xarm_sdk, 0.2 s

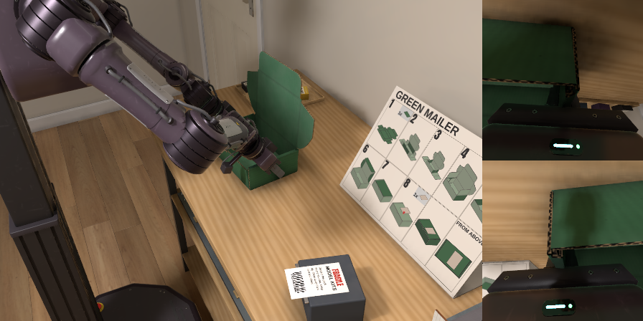R 522 -97 25, 56 6 -83, -11 99 0, 9. L 496 136 28, 56 9 -82, -12 99 2, 11. Base. Camera 68 -1075 860, 27 76 -59, 92 -38 -6
right.set_servo_cartesian([522.2, -97.1, 24.8, -179.7, 34.1, -173.3])
right.set_gripper_position(70)
left.set_servo_cartesian([495.9, 136.1, 28.0, 178.3, 34.8, -174.0])
left.set_gripper_position(87)
base.move(0.0, 0.0, 0.0)

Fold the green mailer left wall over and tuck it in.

right.set_servo_cartesian([521.4, -97.2, 14.4, -179.6, 35.5, -173.0])
right.set_gripper_position(2)
left.set_servo_cartesian([495.7, 135.9, 11.2, 177.1, 35.1, -174.8])
left.set_gripper_position(72)
